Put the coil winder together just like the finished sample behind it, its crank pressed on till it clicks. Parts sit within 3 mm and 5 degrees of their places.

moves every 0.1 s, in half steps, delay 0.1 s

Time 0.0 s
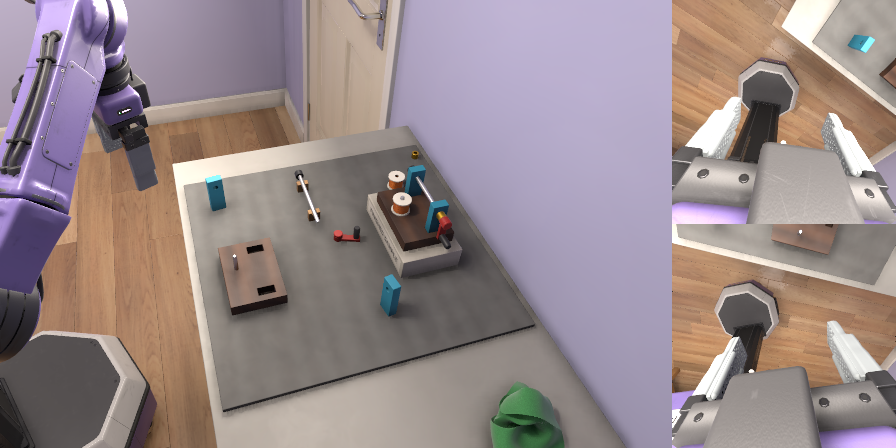C546 R434628394501600501564500423094e417614323 L401625466498600498564500423094e330573507

hold
B501500497
B505500489
B510500476
B515500463
R504502500 B519499452
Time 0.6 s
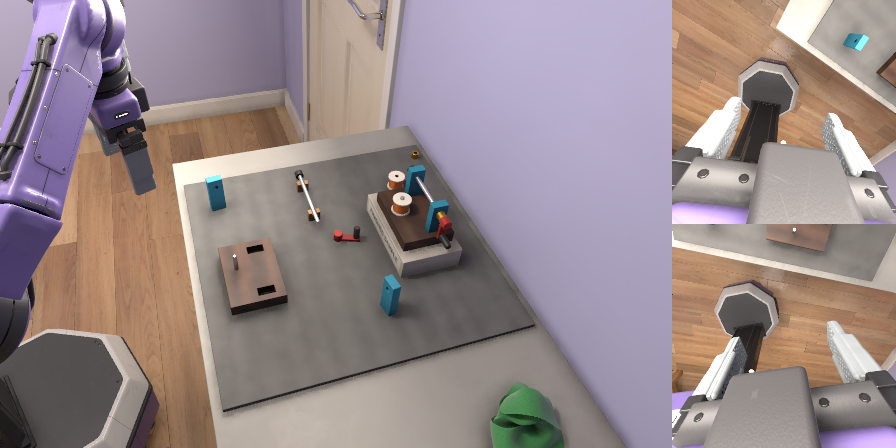C546 R434627391501600501561500421094e416614322 L405625463498600498561500421094e334573507

R503502497 B524499442
L501500496 B528498434
R499500497 B530498427
B532498422
L501500498 B534497419
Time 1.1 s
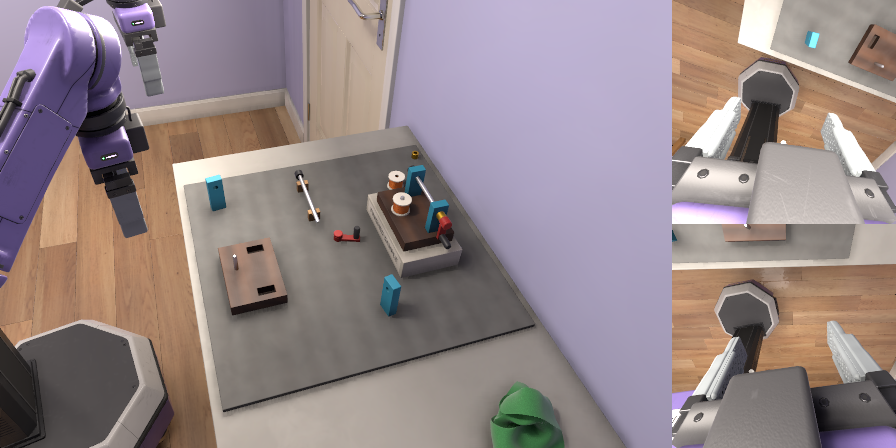C546 R438628371501600500542500409094e405614309 L426625449498600499542500409094e364573508

B535497416
R501500498 B535497416
L501500498 B534497421
B532498424
B529498430
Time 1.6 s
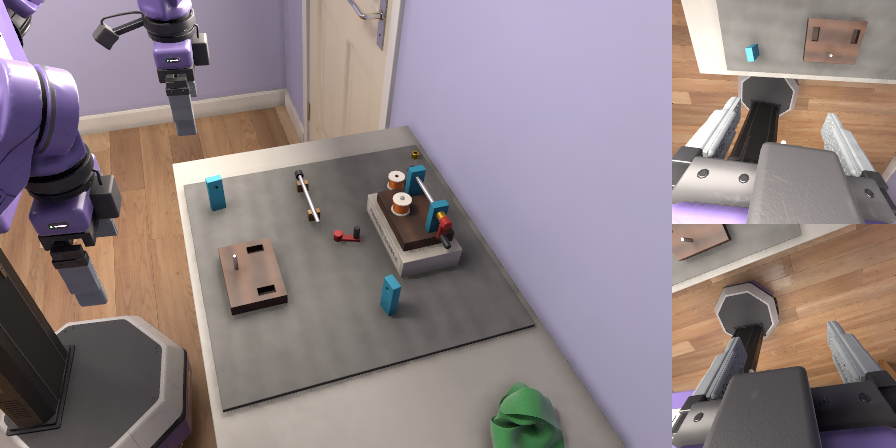C546 R436628346501600500514500401094e387614296 L447625424497600500514500401094e405573498

B526498436
B523498444
R499500502 B519499456
B514499468
L499500504 B509499479
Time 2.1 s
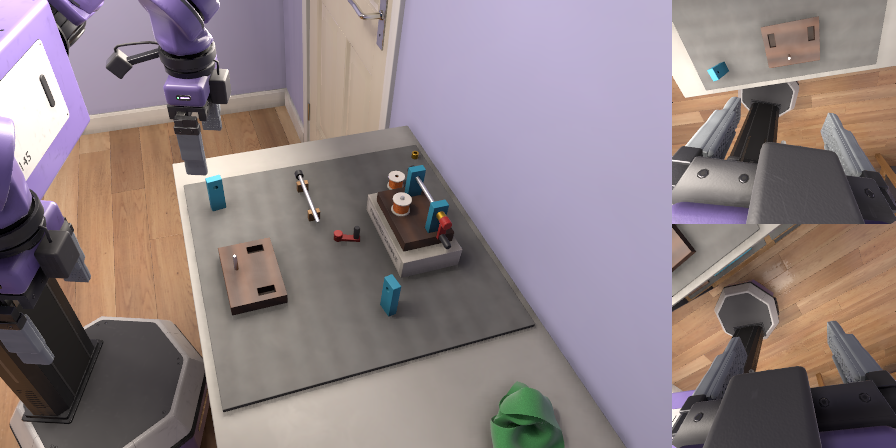C546 R431628329501600500494500400094e371614290 L457625404497600500494500400094e432573483

R499498504 L498498506
R499498504 L498498506
hold
hold
hold
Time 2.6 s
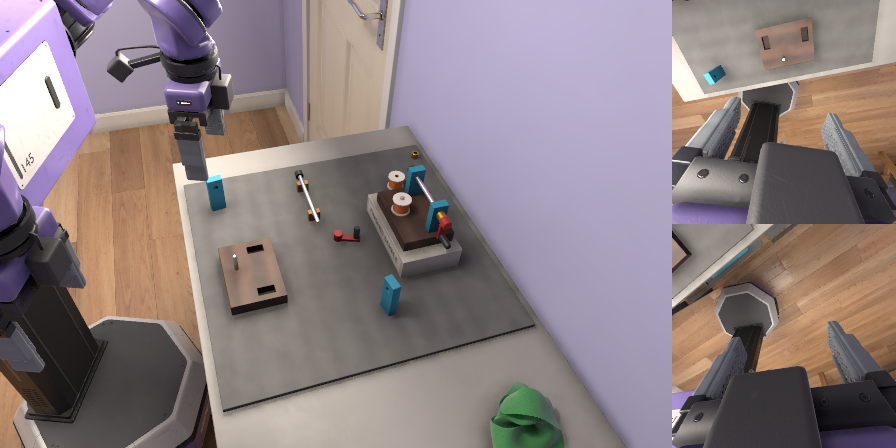C546 R430628328501600500492500400094e369614289 L457625402498600500491500400094e436573481

hold
hold
hold
R500490515504490501460 L514492514500500496460 B500500500
R503482536507476503500 L533488530499500491460
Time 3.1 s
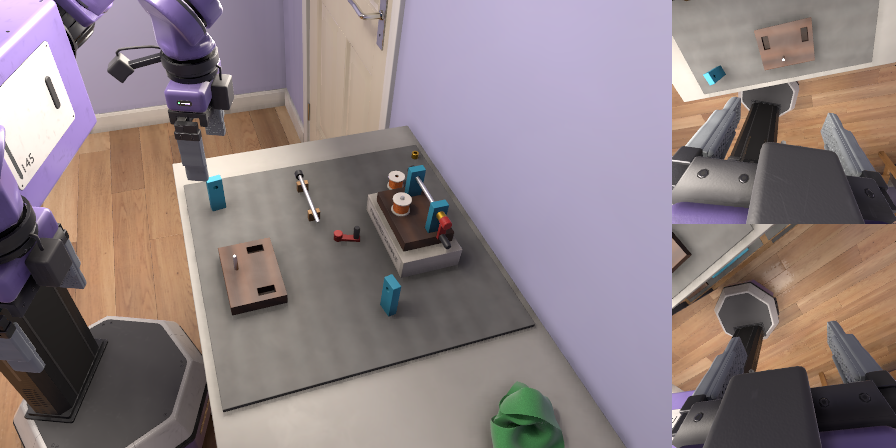C546 R430628328501600500492500400094e369614289 L457625402498600500491500400092e436573481

R511486575516452504500 L566498561498500484463
R517502614522434504500 L591516585498500478500
R523520643526422504500 L608538603499500476500
R526534657527420502500 L614550609499500476500
R526542658529424498500 L614556609498500478500
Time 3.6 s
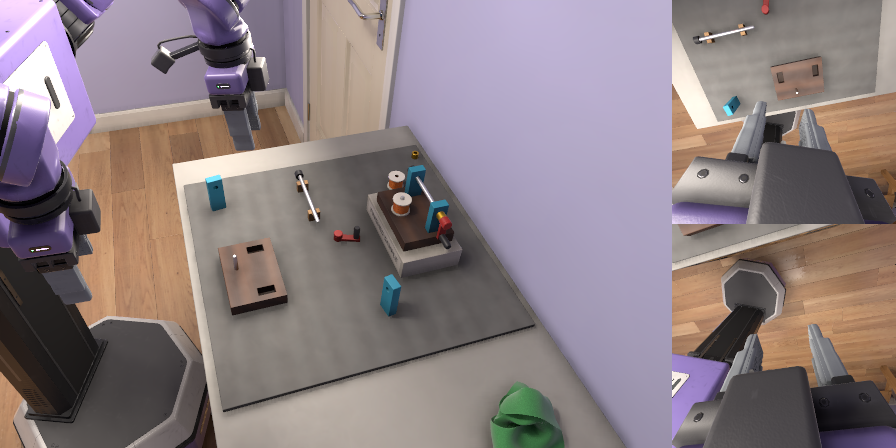C546 R433628347495599512530513406054e376606290 L473628416511599499491500400040e436573491

R524546658530428495500e593474526 L613560607498500478500
R522550657533430494500 L612562604498500478500
R520552656533432492500 L610566603500500478500
R521556654534432490500 L610570603500500478500
R521556654533434487500e608516553 L610572603500500478500
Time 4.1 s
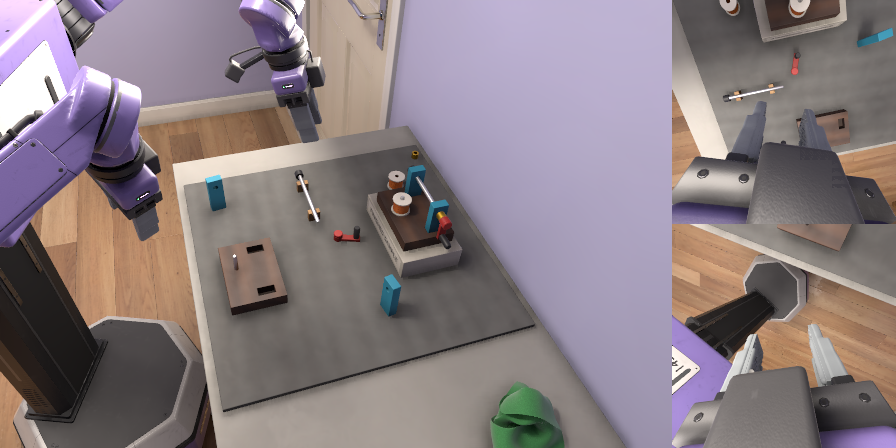C546 R438638381486595527573528438054e396600297 L497641439526597498491500400040e438581508

R521558654534436485500e609532560 L610570603498500478500
R521560654534438484500e608548569 L609570605498500478500
R521562653538440481500 L610570603498500478500
R520562650539440479500 L608572603498500478500
R522566646539440477500e581574588 L609574601498500478500
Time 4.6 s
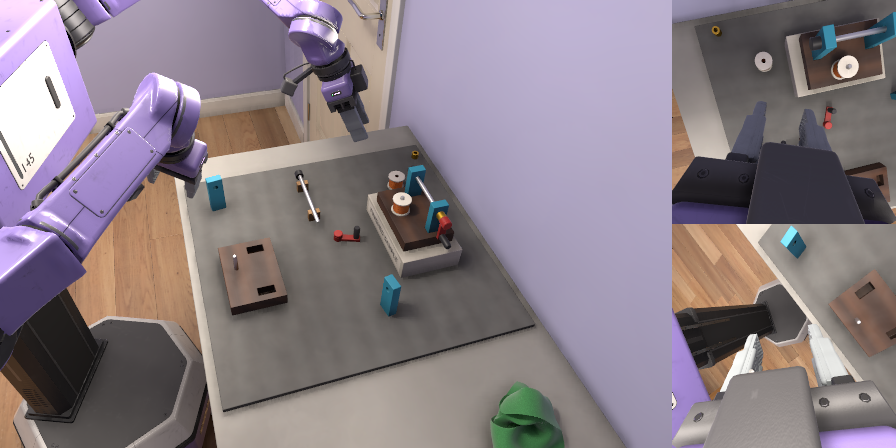C546 R443652416479588543596528490054e423608314 L522658463541591496491500400040e439594519

R521568644540440475500e572588591 L607576600498498478500e505550515
R520574639541440473500e558602592 L605580599498498478500e514566508
R517576631541444471500e542606590 L604580597498500478500
R512576601534456475500 L600588595498500478500
R507566569524470482500 L594588589499500476500
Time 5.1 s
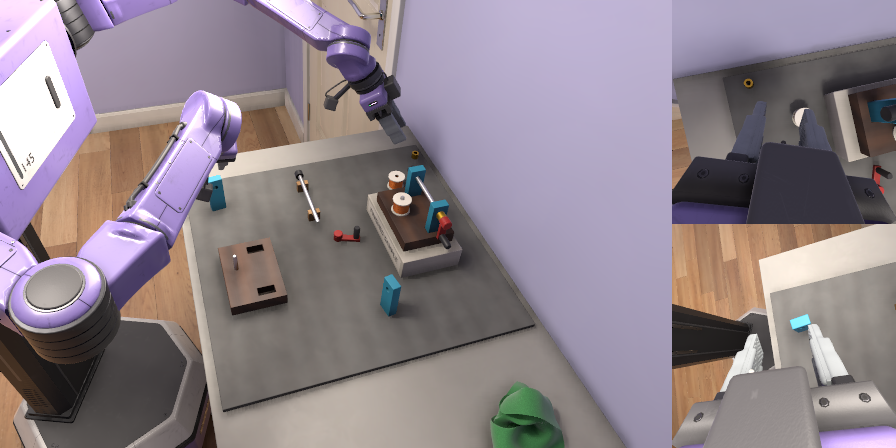C546 R446665443473579555594510533054e434623330 L542674481553585495491500400040e441605521

R506544535514484491500 L572582569499500480500
L549568545500500485500
L526542521
hold
L504504500
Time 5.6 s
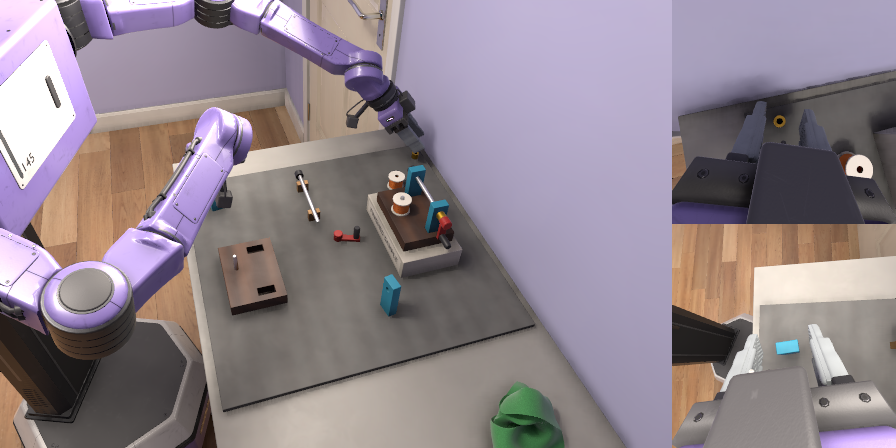C546 R447672449471576559590501543054e436632337 L554689494562578495491501400040e444619517

hold
hold
hold
hold
R500520500501502498500 L498512499
R500540500 L497524501
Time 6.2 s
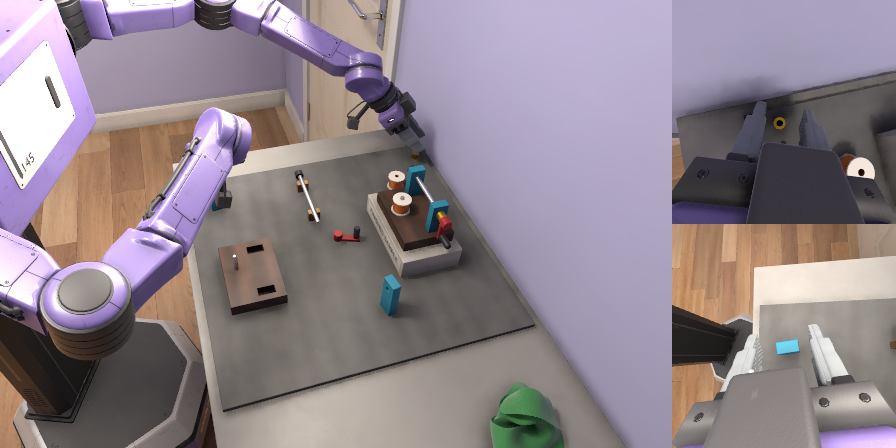C546 R447672449472576559591501542054e436632337 L555689494562578495491501400040e444620516

R500554500e493530502 L497532501
R500550500e493530502 L499530502
R500540500498500499500e495524502 L500522500
R498528499 L500516500
L498508499
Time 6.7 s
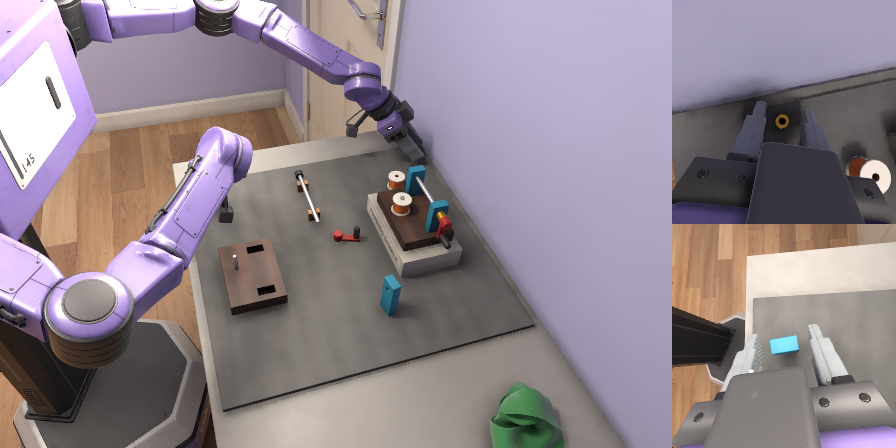C546 R447682449473576559591500542054e434637337 L554695494562578495491501400040e444623515

R498506499 L498506499
hold
L500502500
hold
hold
R500500500500500500467
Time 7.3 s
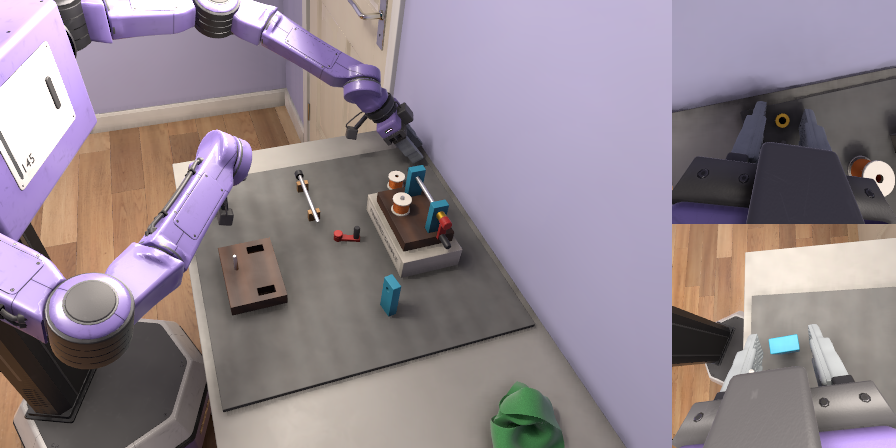C546 R447683449473576558591500542054e434638337 L554696494562578495491501400040e445623515

hold
hold
hold
R500494500
R503472493503502499500
R512444481504502500500
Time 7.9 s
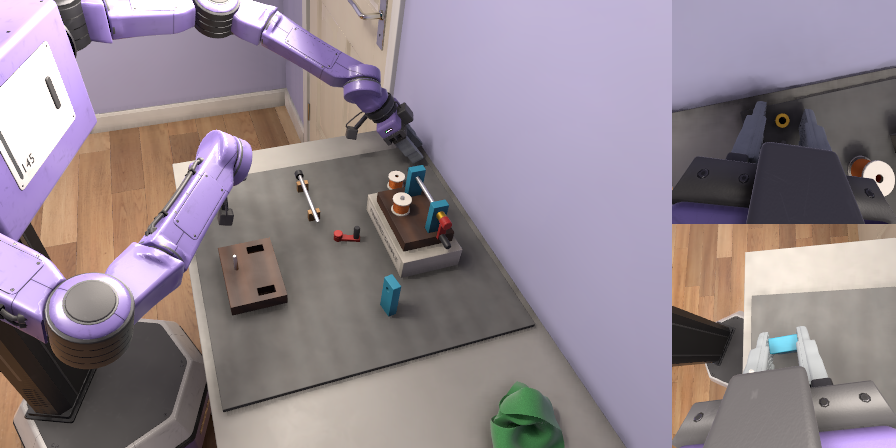C546 R447683449473576558591500542029e434638337 L554696494562578495491501400040e445623515

R531426448512506498500e481478445
R554422412516508498500e463484419
R570436382522512498500e444498403
R581454366524512499500e435502403
R583482365524512499500e432514417
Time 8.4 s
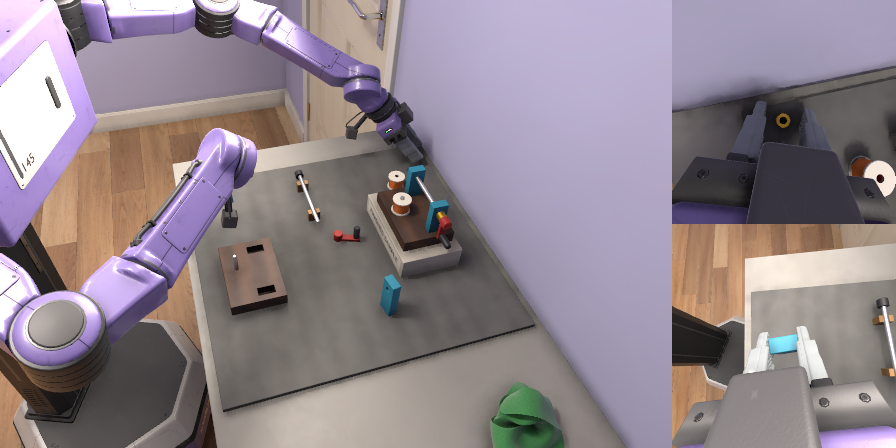C546 R455670437477572566593496537029e430634325 L554696494562578495491501400040e445623515

R580506373522512498500e437524436
R561532406518510498500e449528456
R539548440512506498500e468528479
R517544472
R506528490
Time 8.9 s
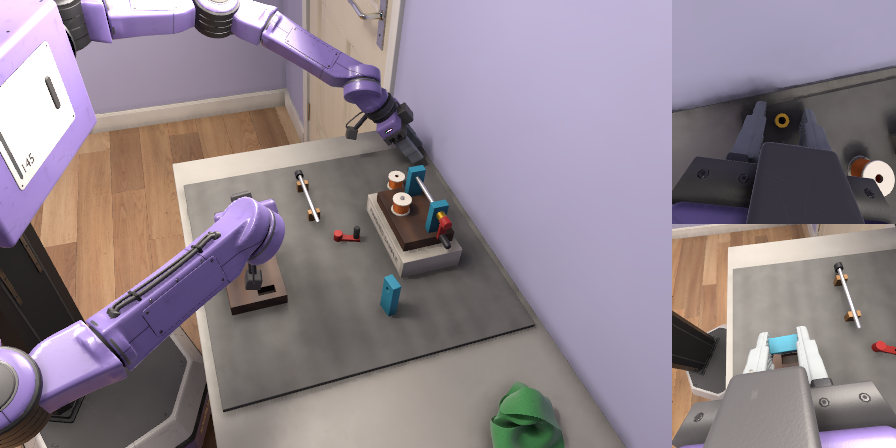C546 R469671414483561577595490529029e418638312 L554696494562578495491501400040e445623515

R501512498
R500504500
hold
hold
hold
R499506502500502500500
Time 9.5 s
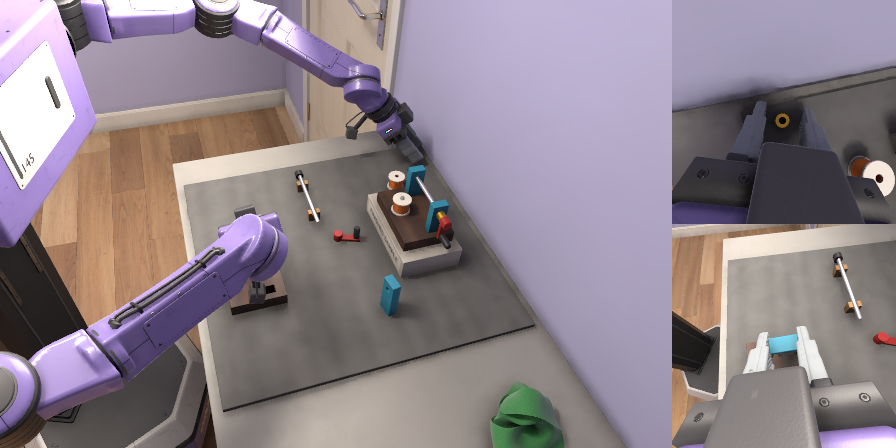C546 R470674412484561578595489528029e417640312 L554696494562578495491501400040e445623515

R497510501
R497514501
R496512499
R495508496
R496504494498500499500
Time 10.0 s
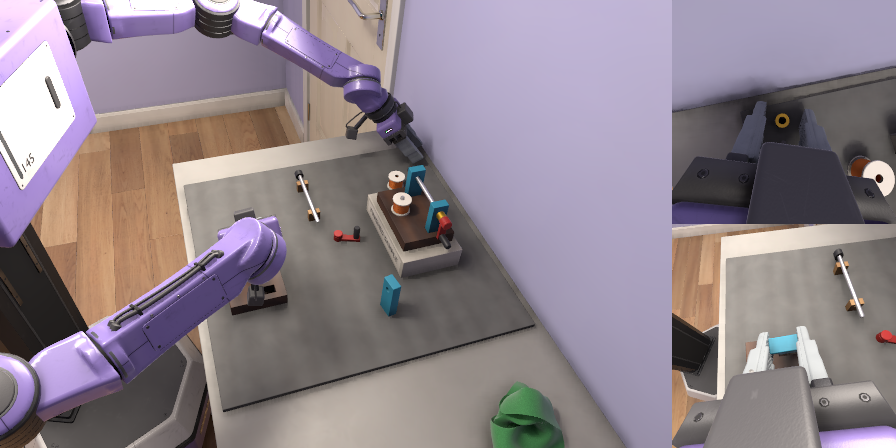C546 R470676413484561578596489528029e416640312 L554696494562578495491501400040e445623515

R497502501488500502500
R501504509477500504500
R502506516467500506500
R503508519467500506500
R504512517473500504500
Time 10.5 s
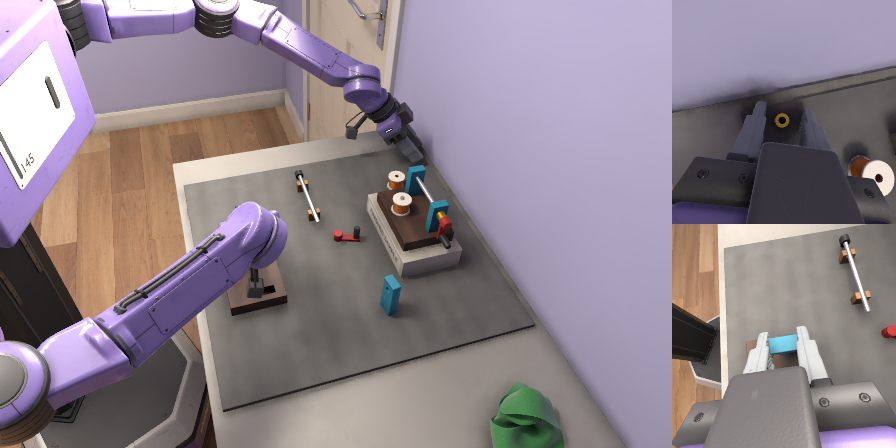C546 R470678414483570570596495529029e420637314 L554696494562578495491501400040e445623515

R504514512481500503500
R502518507e513502516
R501516503496500500500e503510508
R499512502
hold
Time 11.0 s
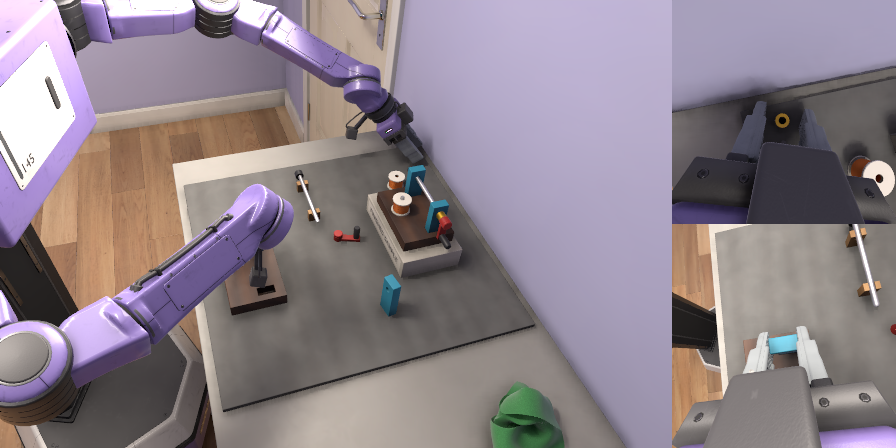C546 R470681416481577561596500529029e424635318 L554696494562578495491501400040e445623515

hold
R498502499500500500524 L500500500500500500469
hold
hold
hold
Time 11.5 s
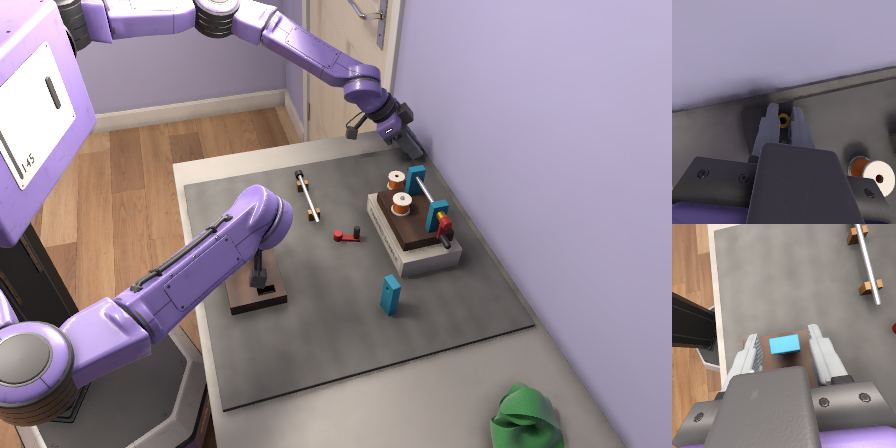C546 R470681416481577561596500529053e424636319 L554696494562578495491501400015e445623515

R500494500 L498496499
R502474501 L493480497500500500494
R505450498500504500500 L481462488500504500500
R523436490493518502500 L450450468499512502500
R542436480485534505500 L416450445501520503500
R564448469481546505500e512454503 L390458424501524503500
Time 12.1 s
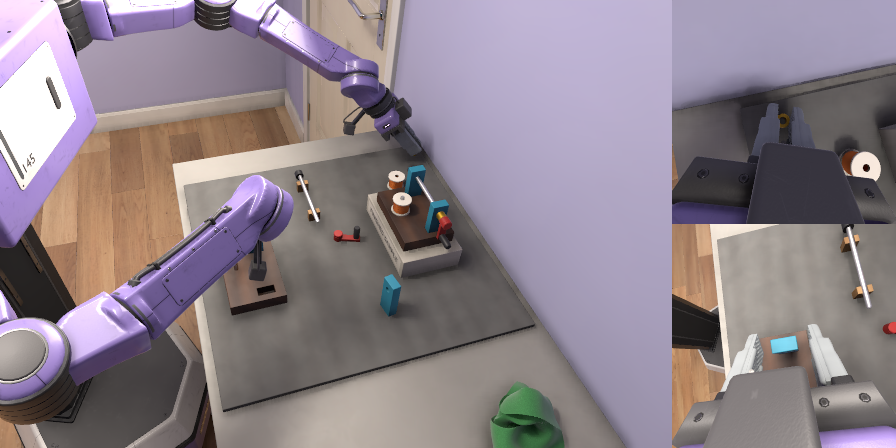C546 R471675415483577561596500526053e425632318 L552691492562578494489501401015e443619519

R577462464480552507500 L379470409500526504500
R588472457483556506500 L379480398500528504500
R592480457483556504500 L380486390500528504500e476478529
R593486455486556503500 L385490384501530503500e484486518
R592488457487556501500 L389494379499530502500e497494503
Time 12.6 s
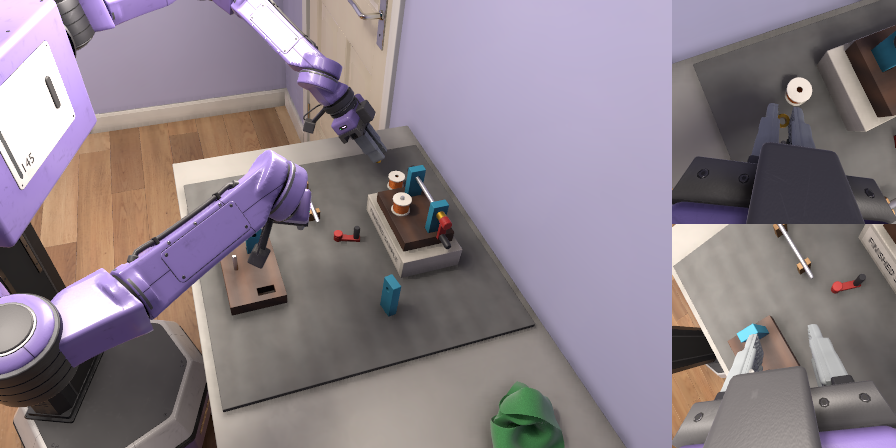C546 R487667408500585553599506489053e427623319 L528684474559579483471501404015e435610530

R594492458489556500500 L398496372499530502500e510494487
R595494456490556498500 L405502366499530502500e518494475
R595498456493556497500 L416506359500532500500e533502455
R596500454495558496500 L426512355498534499500
R596502454498558495500e515492523 L441522354496534499500
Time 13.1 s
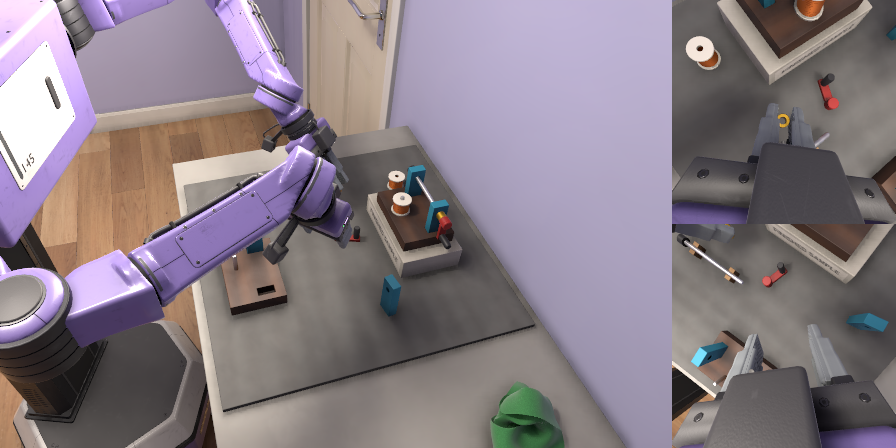C546 R507665398519589542587505450053e430618323 L508684447553580471451501413015e437609527

R594508453498560493500e516498526 L456532362497534497500
R591518454499560491500 L472544390497528497500
R584526456501558492500 L485546423499520497500
R567536466501548492500 L494538461
R548542476503536493500 L499526487498504499500
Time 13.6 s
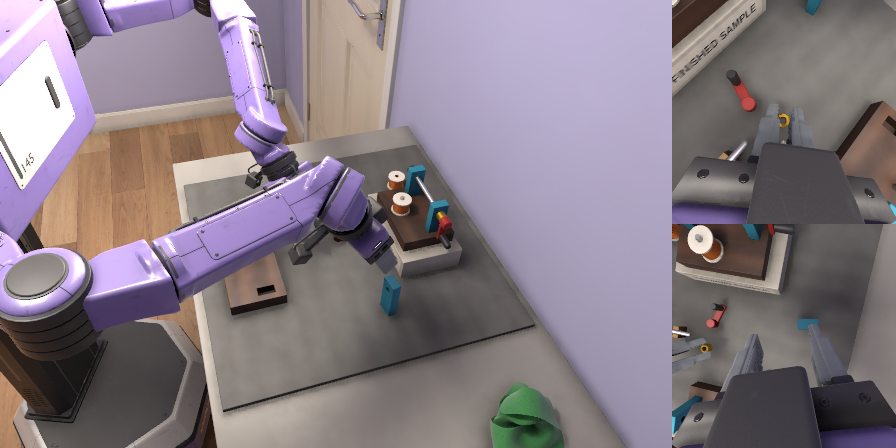C546 R527667388538588529558502419053e434616329 L499691421547578459433501425015e445613513

R526534489500522494500 L499516497
R512520496 L500512500
L500510500
R501502498500500500500 L502510501
hold
